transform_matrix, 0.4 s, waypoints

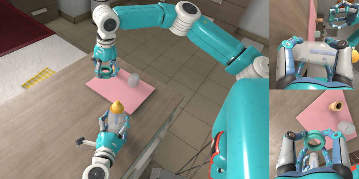R 587 -188 112, 1 0 -100, -99 14 -1, 52, tips 0 -32 123, 33 0 123, 0 34 123, -32 0 123. L 468 -23 52, 14 -97 -19, 71 -3 70, 76, tips 0 46 123, 45 0 123, 0 -43 122, -43 0 123. Base. Camera 354 313 611, 14 -67 -73, -94 -32 12
right matrix: -0.140 -0.990 0.007 0.587 -0.990 0.140 0.003 -0.188 -0.004 -0.006 -1.000 0.112; gripper: 0.052; thumb: 0.000 -0.032 0.123; index: 0.033 0.000 0.123; middle: 0.000 0.034 0.123; ring: -0.032 0.000 0.123
left matrix: 0.689 0.710 0.144 0.468 0.232 -0.029 -0.972 -0.023 -0.687 0.703 -0.185 0.052; gripper: 0.076; thumb: 0.000 0.046 0.123; index: 0.045 0.000 0.123; middle: 0.000 -0.043 0.122; ring: -0.043 0.000 0.123
base: 0.000 0.000 0.000

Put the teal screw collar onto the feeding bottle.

right matrix: 0.307 -0.952 0.002 0.545 -0.952 -0.307 0.004 -0.130 -0.003 -0.003 -1.000 0.210; gripper: 0.038; thumb: 0.000 -0.022 0.120; index: 0.019 0.000 0.119; middle: 0.000 0.020 0.119; ring: -0.018 0.000 0.119
left matrix: 0.688 0.712 0.143 0.468 0.230 -0.027 -0.973 -0.023 -0.689 0.702 -0.183 0.052; gripper: 0.061; thumb: 0.001 0.029 0.120; index: 0.011 -0.006 0.113; middle: 0.010 -0.010 0.112; ring: -0.019 -0.006 0.117
